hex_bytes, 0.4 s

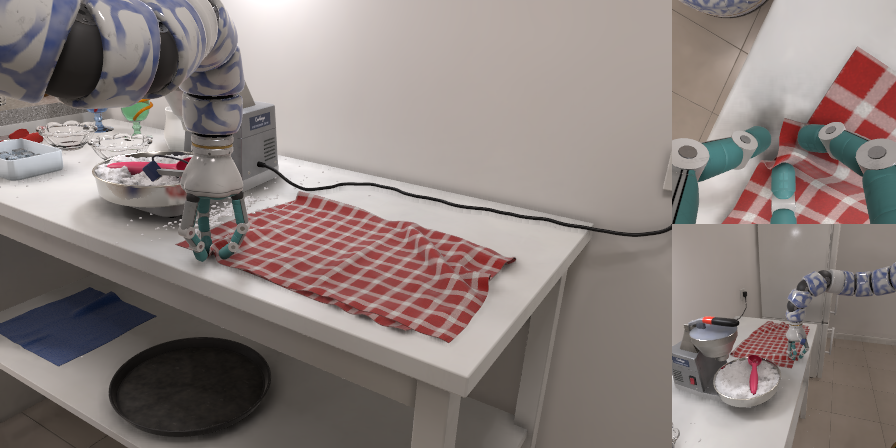R -179 388 880, -4 100 -4, 56 6 83, 24, tips 0 -19 147, 18 10 147, -17 9 147. Camera 406, 1 36 93, 100 -3 0

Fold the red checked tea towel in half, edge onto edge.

7C28297FE800800800F1A8008518007C27D08038407E5801
